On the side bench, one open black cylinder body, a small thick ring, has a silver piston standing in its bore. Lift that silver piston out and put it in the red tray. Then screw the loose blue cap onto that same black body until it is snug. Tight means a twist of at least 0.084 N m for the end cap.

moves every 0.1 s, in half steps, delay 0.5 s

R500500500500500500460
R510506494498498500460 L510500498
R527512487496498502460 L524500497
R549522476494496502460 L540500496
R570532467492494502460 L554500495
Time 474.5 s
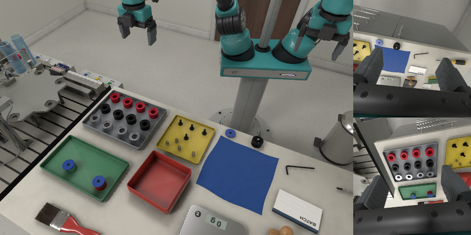C550 R464608427501600500590499457093 L599602396499600500590500456094

R584536460490492504461 L562500495
R588536458488492503500 L564498495
R588538458488492503500 L554500495
R588540458488490503500 L540500496
R586540458488490501500 L520500499
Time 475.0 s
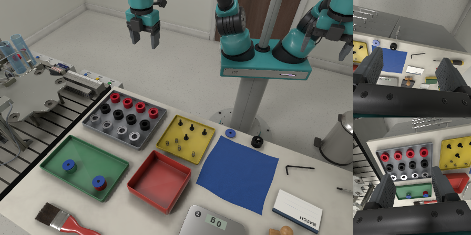C550 R475613422500600496591499460055 L607602395499600500590500456094

R590540456486492501500
R590540456486492503500
R590538458488492503500
R590540456488490501500
R590540456488490501500
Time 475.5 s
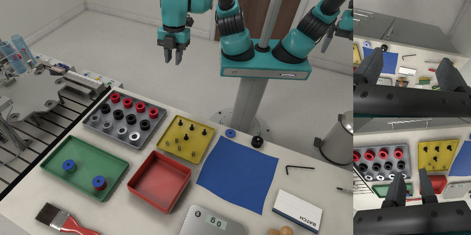C550 R499624410497599485595498468025 L619602394499600500590500456094

R588540456488492503500
R586538458488492503500
R588538458488492501500
R590540458488492501500
R588540456488490503500
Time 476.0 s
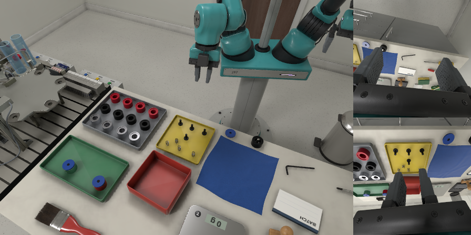C550 R524635399496596474597498476025 L620602394500600500590500456094

R588540456488490503500
R582544458488492503500
R576548457488494501500
R562554455490494502500
R548562456492494502500
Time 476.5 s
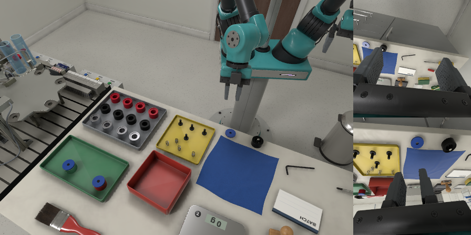C550 R548646387495593463599499483025 L620602394500600500590500456094

R530558465
R513546475
R501526484498500500500
R498510492
hold
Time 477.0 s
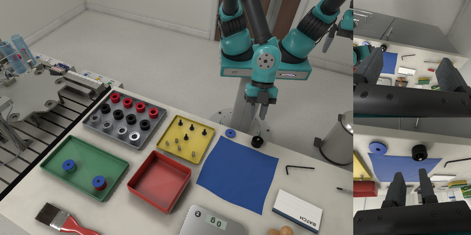C550 R567660376495589455599500490025 L620602394500600500590500456094

hold
R498500498
R499506486
R497512474
R495518468500498500500
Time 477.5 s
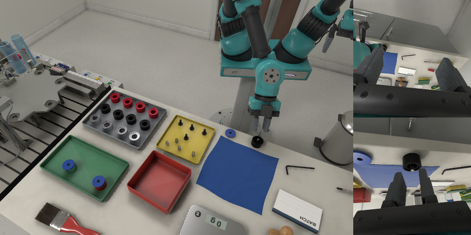C550 R569666372495588453600500490025 L620602394499600500590500456094

R496518466
R497520474
R499518484
hold
R500502498
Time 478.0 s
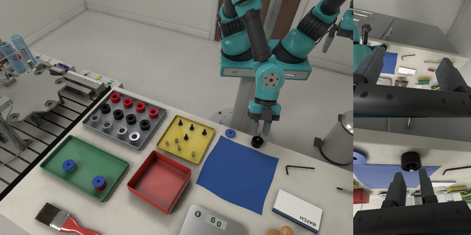C550 R568669367496588453600500491025 L620602394499600500590500456094

hold
R500500500500500500474
hold
hold
hold
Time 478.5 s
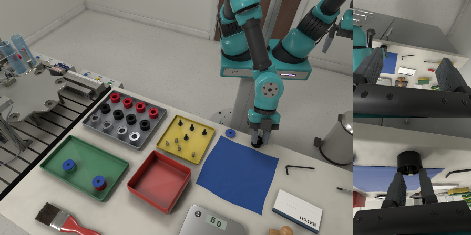C550 R568672363496588453600500491025 L620602394499600500590500456094

hold
hold
hold
hold
R500482500
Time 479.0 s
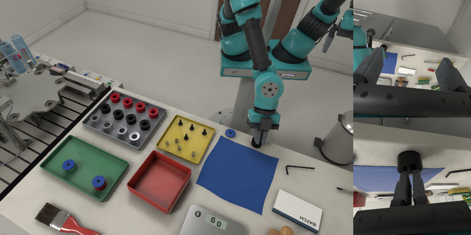C550 R568672363496588453600500491006 L620602394499600500590500456094

R498462500
R492442498
R480436493500502500500
R453444484500504502500
R423462472500506502500
R405478466500508502500
R400486463500510502500
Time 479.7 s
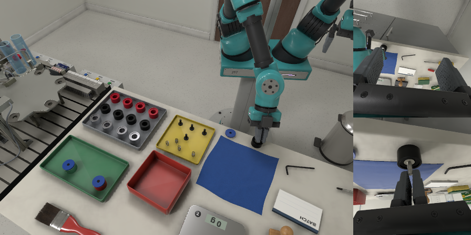C550 R567667363496588453600500491006 L620602394499600500590500456094

R400492463500508502500
R398494463500508502500
R402494463500508502500
R398494463500508502500
R398492463500508502500
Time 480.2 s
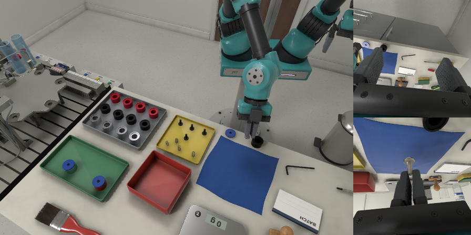C550 R549655357493588454599501486006 L620602394499600500590500456094

R400492463500508502500
R400492465500508502500
R398494465500510502500
R404496463500508502500
R404502463500508502500
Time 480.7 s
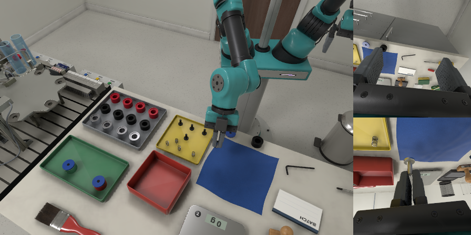C550 R522654347489588454598501479006 L620602394499600500590500456094

R421522466500506502500
R441544469500504502500
R465562474
R483564481
R495556486
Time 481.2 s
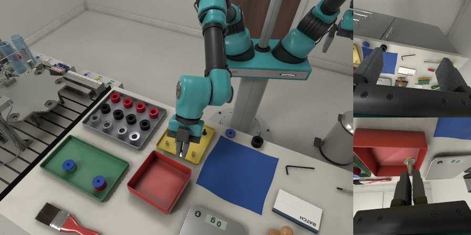C550 R494652337485588456596502472006 L620602394499600500590500456094

R498546490
R498532496
R498524498
R500510500
hold
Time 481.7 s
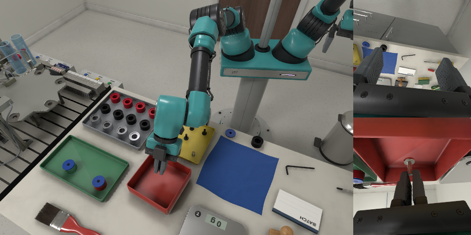C550 R483666330483588456595503469006 L620602394499600500590500456094

hold
hold
R500500500500502500514
R500500500500502500512
hold
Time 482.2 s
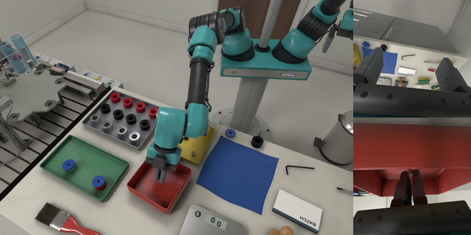C550 R482672329483588456595503469006 L620602394499600500590500456094

hold
hold
hold
R502480504
R504458510500498500500
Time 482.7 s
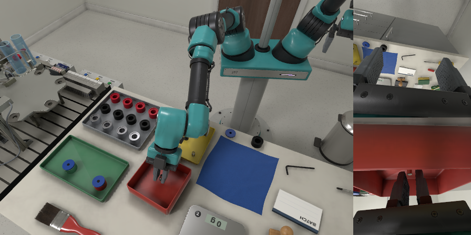C550 R482672329482588456595503469018 L620602394499600500590500456094

R511438519 L502500500
R521434527504496500537
R544442540510488500500
R568466553516480499500
R579490560518478499500
R583504562520476499500
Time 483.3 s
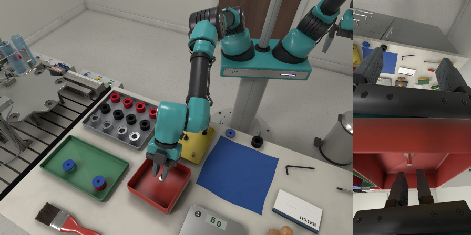C550 R484665331483588456595503469018 L620602394499600500590500456094

R589510564522474499500
R587510564522474497500
R589510566522474497500
R587510564520474499500
R591510564522474499500
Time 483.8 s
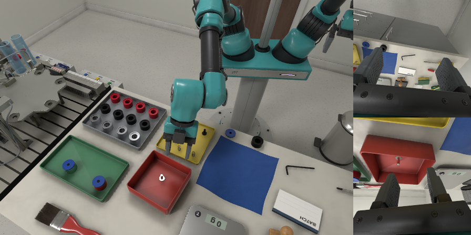C550 R501656345490593466599506487055 L620602394499600500590500456094

R589512564522474499500
R585514564522474497500
R581522560520476497500
R566540547516482499500
R546558534512486499500
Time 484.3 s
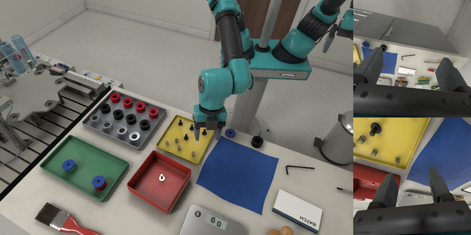C550 R525659363497598483599505513055 L620602394499600500590500456094

R527558519508492498500
R510542506
R502522502
hold
R500500500
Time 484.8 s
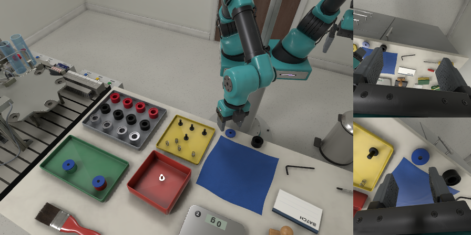C550 R544668377500600499595501532055 L620602394499600500590500456094

hold
R500502500
R502514498500498500500
R502526498
R502530498
R502524500
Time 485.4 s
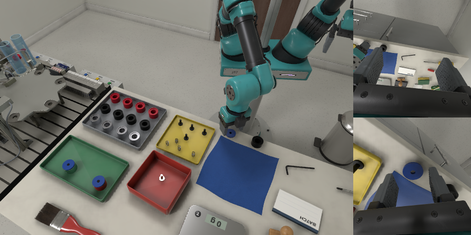C550 R546673378500600500594500533055 L620602394499600500590500456094

R502514500
hold
hold
R500498500500500500469
hold
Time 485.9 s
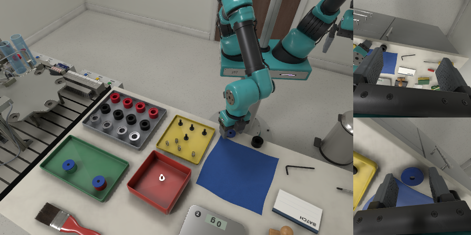C550 R546679378500600500594500534055 L620602394499600500590500456094

hold
hold
hold
hold
hold
hold
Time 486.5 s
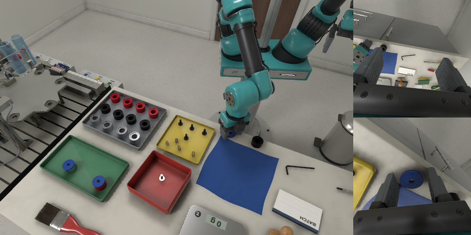C550 R546679378500600500594500534042 L620602394499600500590500456094

R500484500
R502466498
R516454491500502502500
R533454484
R553470472 L500500500
R568490465
R570502463
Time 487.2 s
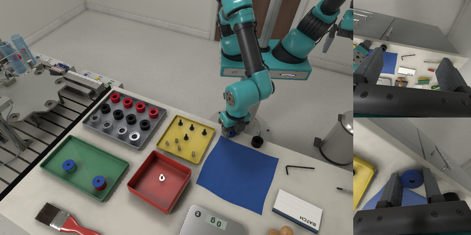C550 R546677378500600500594500534038 L620602394499600500590500456094

R566504465
R549510474
R527514485
R512510495
hold
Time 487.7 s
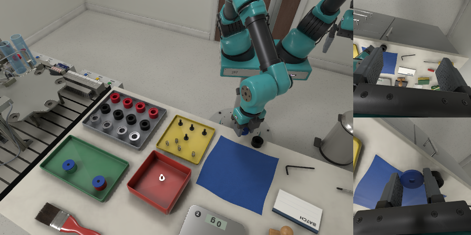C550 R559669371499600500594501533038 L620602394500600500590500456094

hold
hold
R500504500500500498500
R500508502
R500508500500500498500
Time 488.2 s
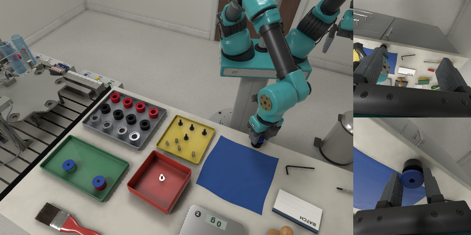C550 R568672367499600500594501533038 L620602394499600500590500456094

R500506500
R500508500
R500508500
R500508500
R500506500
R500504500
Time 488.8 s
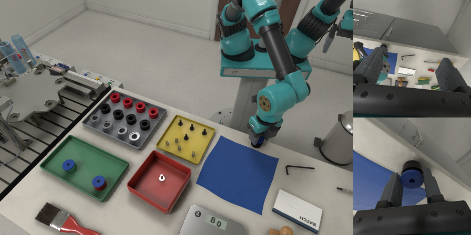C550 R568673367501600500594499533038 L620602394499600500590500456094

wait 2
R500506500500514500500
R500506500500534500500
R500506500500560500500
R500506500500580498500
R500506500500588498500
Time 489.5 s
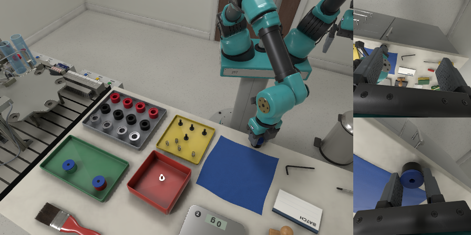C550 R568674367501600500594500533038 L620602394499600500590500456094

R500504500500584498500
R502502500500558500500
R502500502500528500514
R502500502500512500509
hold
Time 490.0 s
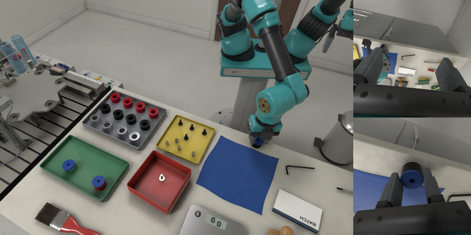C550 R568675367501600500599499484038 L620602394499600500590500456094

hold
hold
hold
R498492500
R498486500
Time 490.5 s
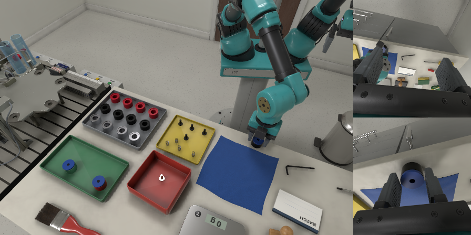C550 R568675367500600500586500449047 L620602394499600500590500456094

R500488500
hold
hold
R500500498500500500480
hold
R500500500
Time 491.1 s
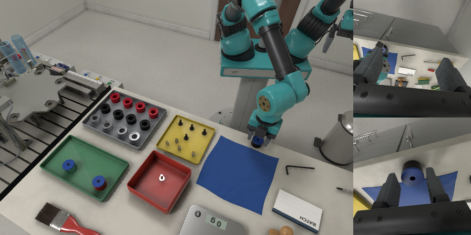C550 R568673367500600500586500449047 L620602394499600500590500456094

hold
hold
R500508500
R500514500
R500520500
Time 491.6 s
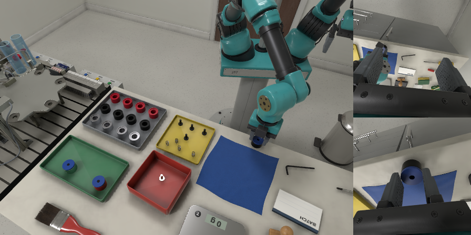C550 R568672367500600500586500449027 L620602394499600500590500456094

R500524500502502500500
R500526500502514500500
R500526500500530500500
R500526500500542498500
R500526500500548498500
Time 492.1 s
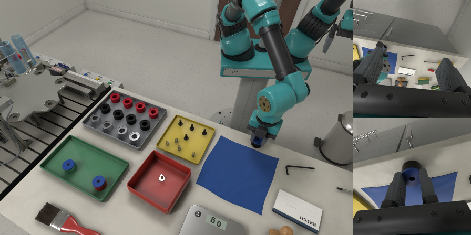C550 R568673367500600499586500449027 L620602395499600500590500456094

R500526500500542500500
R500526500500534500500
R500526500500524498500
R500526502500514498500
R500526502500508500500
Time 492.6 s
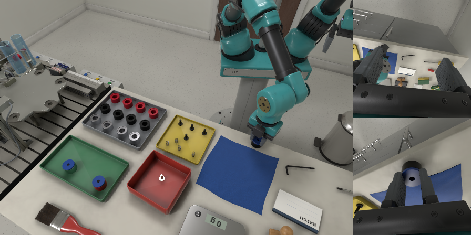C550 R568673367501600500568500426027 L620602395499600500590500456094

hold
R502526502
hold
R502524502
R502512502
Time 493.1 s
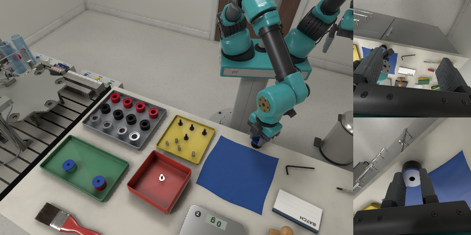C550 R568673366500600500553500415027 L620602395499600500590500456094

R500496502
R500472502
R494448502500500500523
R476436503
R460432504
R452440506
R454458504
R472478503500500500500
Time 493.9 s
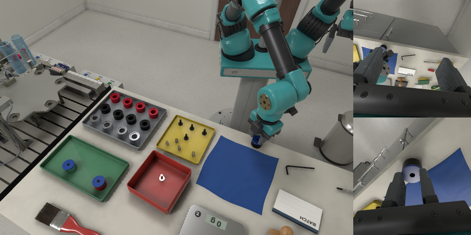C550 R568667367500600500552500415028 L620602394499600500590500456094

R492492502
hold
hold
hold
hold
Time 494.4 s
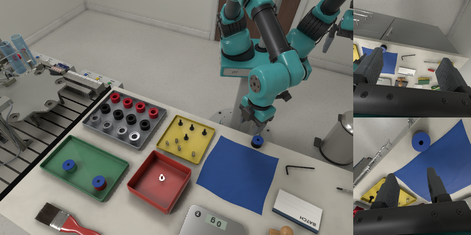C550 R557654368501600500552500415050 L620602394499600500590500456094

hold
hold
hold
hold
hold
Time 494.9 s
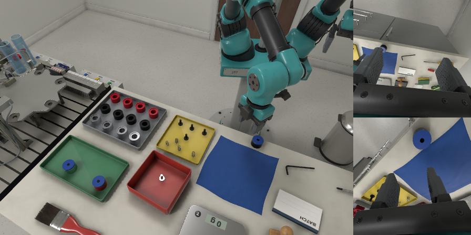C550 R557654368500600500552500415050 L620602394499600500590500456094

hold
hold
hold
hold
hold
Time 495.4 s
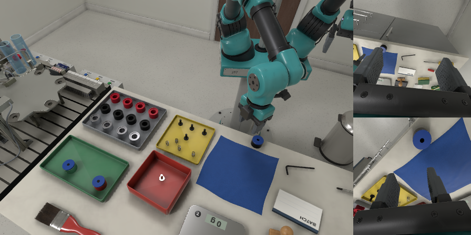C550 R557654368500600500552500415050 L620602394499600500590500456094

done
